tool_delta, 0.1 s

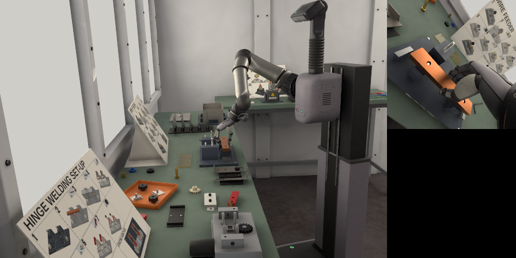R 119 486 1592, 2 100 -1, -100 2 1, 25, tips 14 19 104, 19 56 105, 4 57 105, -10 56 102. Base. Camera 1403, -1 25 97, 100 5 0

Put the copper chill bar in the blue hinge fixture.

R499499500500500500503t500498500i501503500m500503500r500503500 B500500500
